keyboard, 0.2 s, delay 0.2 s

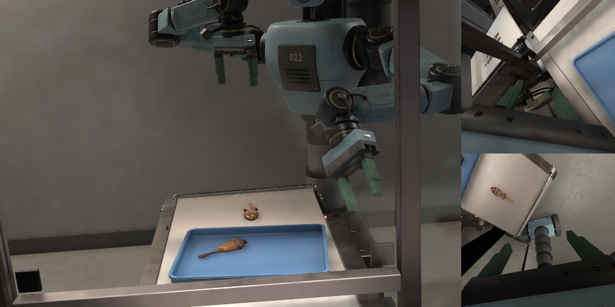R -3 245 1679, 0 100 0, -71 0 71, 110. L 219 407 1124, 12 70 -70, -54 64 55, 60. Camera 547, -2 26 97, 100 8 0

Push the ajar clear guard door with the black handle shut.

-
